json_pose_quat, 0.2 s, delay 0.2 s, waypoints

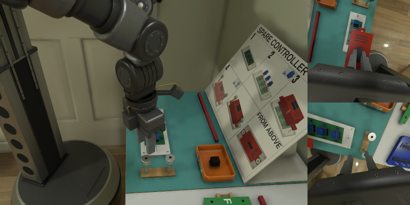R 534 -251 892, 5 3 -100, 78 -63 2, 36. L 448 -35 937, 16 -40 -90, -93 -38 1, 13. Base. Camera 683 -672 1354, -24 76 -60, 95 31 2
{"right": {"position": [0.534, -0.251, 0.892], "rotation": [0.001, -0.901, -0.432, -0.030], "gripper": 0.036}, "left": {"position": [0.448, -0.035, 0.937], "rotation": [0.127, 0.810, -0.543, 0.181], "gripper": 0.013}, "base": [0.000, 0.000, 0.000]}

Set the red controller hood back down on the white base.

{"right": {"position": [0.542, -0.271, 0.888], "rotation": [0.002, -0.884, -0.467, 0.002], "gripper": 0.039}, "left": {"position": [0.501, -0.099, 0.935], "rotation": [0.124, 0.810, -0.543, 0.185], "gripper": 0.000}, "base": [0.000, 0.000, 0.001]}
